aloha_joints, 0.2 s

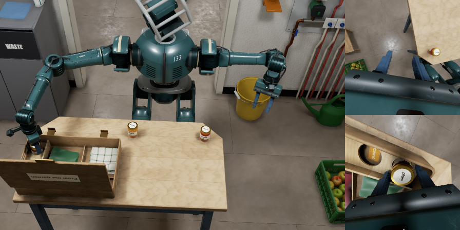R joints 100 71 -112 62 99 -81 45, 453 -592 71, 0 0 -100, -82 -57 0, 62. L joints 107 91 -71 107 104 -102 -5, 369 441 301, 34 -16 -93, -43 -90 0, 50. Torso joints 375. Base. Camera 1552 27 1586, -66 1 -75, -2 100 3
[1.873, 1.590, -1.238, 1.874, 1.815, -1.786, -0.081, 0.45, 1.750, 1.247, -1.952, 1.082, 1.722, -1.416, 0.781, 0.56, 0.375, 0.000, 0.000, 0.000]

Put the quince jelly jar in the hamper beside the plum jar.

[1.873, 1.590, -1.238, 1.874, 1.815, -1.786, -0.081, 0.45, 1.747, 1.247, -1.951, 1.082, 1.722, -1.413, 0.782, 0.60, 0.375, 0.000, 0.000, 0.000]
